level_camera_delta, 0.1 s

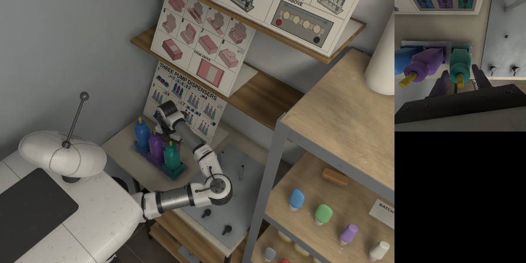R -118 1247 931, 0 100 -1, 88 0 -47, 54. Base. Camera 1423, 0 78 63, 100 1 0

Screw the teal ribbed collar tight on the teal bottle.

R500500500500495500496
